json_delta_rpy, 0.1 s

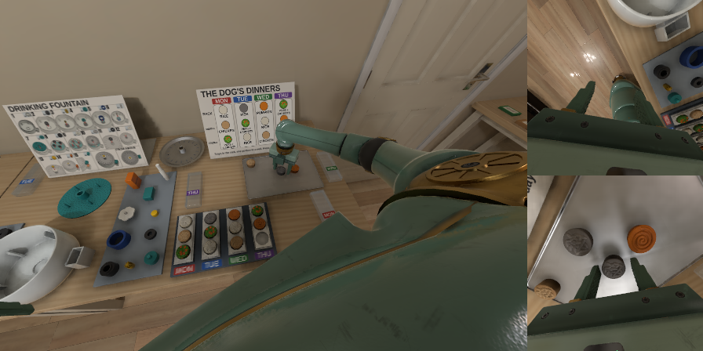R 460 -370 30, -1 1 -100, -86 -52 0, 53. L 349 432 160, 0 0 -100, 40 -91 0, 69. Base. Camera 94 -40 636, 50 -32 -80, -54 -84 0

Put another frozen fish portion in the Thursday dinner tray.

{"right": {"position": {"x": 0.2, "y": -0.2, "z": 0.3}, "grip": 0.32}}
